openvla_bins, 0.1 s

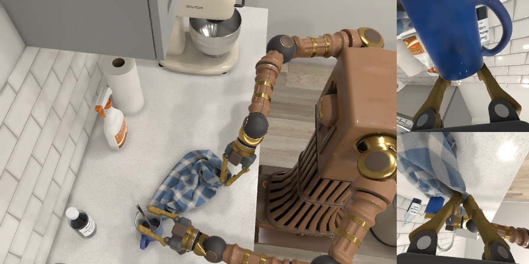R 89 150 1108, -36 81 47, 79 53 -31, 3. L -146 255 1024, -92 -34 21, -40 78 -48, 44. Camera 1118, 0 -51 -86

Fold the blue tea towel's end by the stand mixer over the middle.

132 131 129 128 126 127 15 128 128 128 128 128 128 118
